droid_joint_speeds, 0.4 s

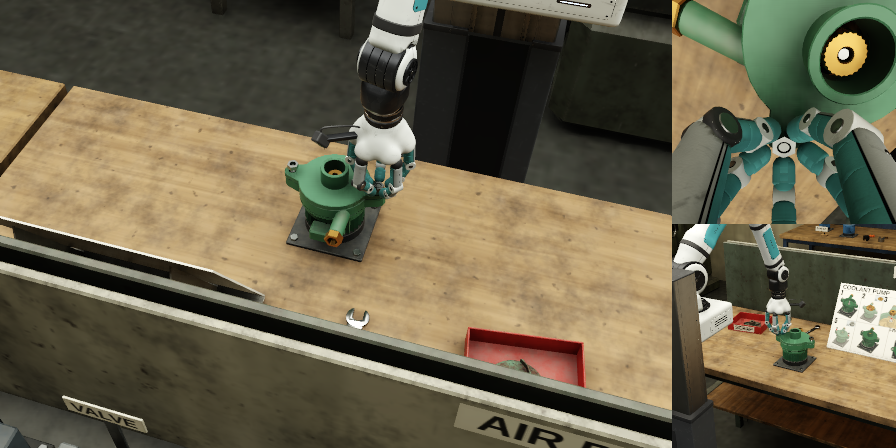R joints 16 36 121 0 24 -168, 479 -118 135, 0 0 -100, -89 46 0, 20, tips 0 -18 146, 17 -6 146, 11 15 147, -11 15 147, -17 -6 146. Torso joints 830. Base. Camera 1366 54 1090, -62 -17 -76, -27 96 1

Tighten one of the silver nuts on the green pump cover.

[0.00, 0.00, 0.00, 0.00, -0.01, 0.83, 0.90, 0.000, 0.006, 0.001, -0.009, 0.002, 0.001, 0.004, 0.005, -0.001, 0.002, -0.002, -0.001, 0.016, 0.006, 0.001, 0.000, 0.000, 0.000, 0.000]
